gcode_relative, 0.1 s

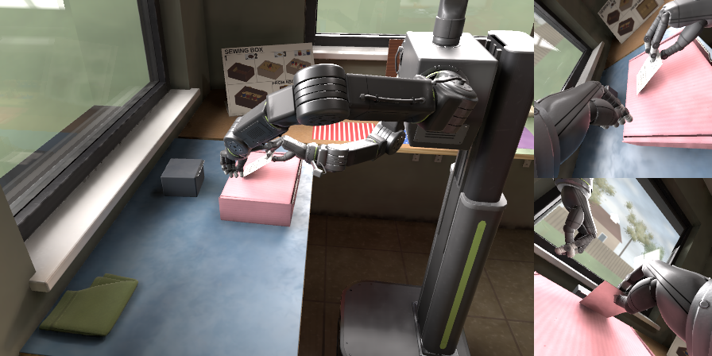R 491 -7 142, 85 0 -53, 53 -8 84, 0, tips 13 33 103, 18 39 104, 3 42 102, -10 42 101, -23 41 91. L 551 117 148, 2 -6 -100, -47 88 -6, 0, tips 11 -56 95, 17 -34 102, 3 -39 102, -10 -42 102, -23 -44 91. Base. Camera 295 1093 753, 15 -84 -52, -98 -17 -1

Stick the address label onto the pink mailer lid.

T1 G91 G1 X-2.4 Y-0.8 Z-4.0
T2 G91 G1 X-1.2 Y-13.4 Z-1.5
